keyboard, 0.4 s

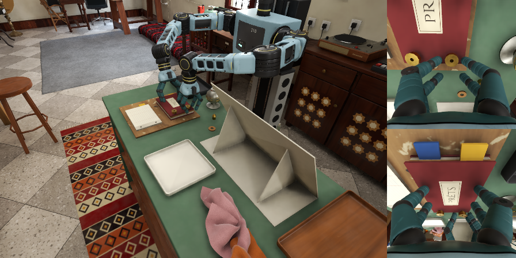R -110 565 971, 20 92 -35, 87 0 50, 80, tips 18 -48 131, 19 48 131, -19 48 131, -19 -48 131. L -18 566 880, 0 100 1, 86 0 50, 33, tips 18 25 131, 19 -25 131, -19 -25 131, -19 24 131. Base. Camera 621, 0 62 78, 100 0 0

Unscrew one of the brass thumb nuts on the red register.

R> x15 thumb 1 1 0 L> a11 e32 x16 thumb 0 -6 0 index 0 6 0 middle 0 6 0 ring 0 -6 0
